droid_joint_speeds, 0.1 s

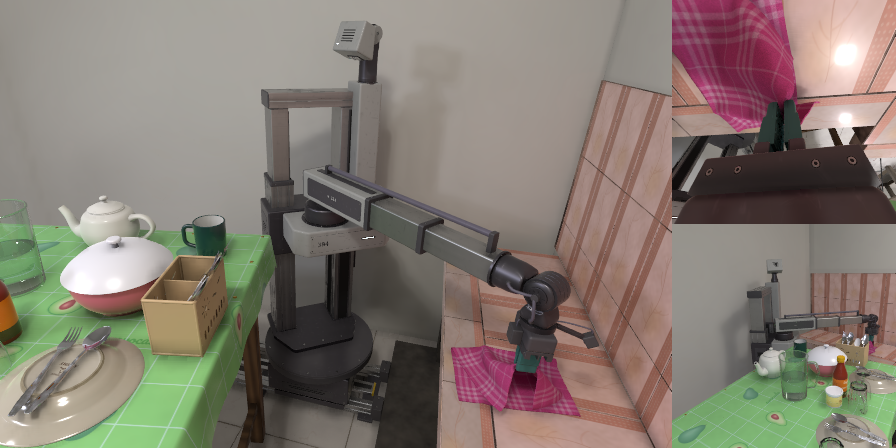R joints -17 167 167 -1 -90 -44, 754 213 113, 1 -1 -100, 88 -48 1, 6. Torso joints 426. Base. Camera 1224 -410 729, -85 32 -41, 35 94 3

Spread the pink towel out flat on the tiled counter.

[0.00, 0.001, 0.001, 0.00, 0.00, 0.00, 0.94, -0.011, 0.000, 0.000, 0.00]
